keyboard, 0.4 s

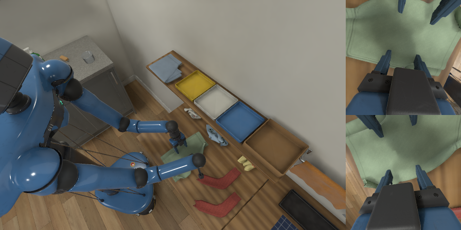R 21 1095 332, -17 95 25, 85 1 53, 65. L -39 1095 430, 20 95 -24, -78 0 -63, 64. Base. Camera 1138, -7 84 54, 100 9 0

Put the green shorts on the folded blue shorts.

R> d1 f4 w6 q3 z5 L> a2 f4 s1 e2 z9
